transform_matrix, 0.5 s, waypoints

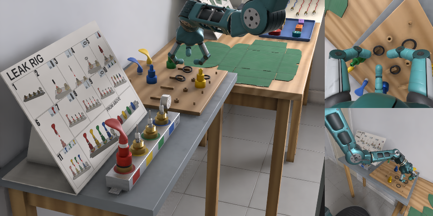R 361 -379 41, 5 -30 -95, -8 95 -30, 40, tips 0 -28 137, 25 14 136, -24 14 136. Base. Camera 262 1167 605, 11 -90 -43, -99 -12 0
matrix: -0.996 -0.081 0.048 0.361 -0.092 0.950 -0.299 -0.379 -0.022 -0.302 -0.953 0.041; gripper: 0.040; thumb: 0.000 -0.028 0.137; index: 0.025 0.014 0.136; middle: -0.024 0.014 0.136
base: 0.000 0.000 0.000

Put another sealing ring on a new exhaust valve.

matrix: -0.996 -0.081 0.048 0.361 -0.091 0.950 -0.299 -0.391 -0.021 -0.302 -0.953 0.004; thumb: 0.000 -0.029 0.137; middle: -0.025 0.014 0.137
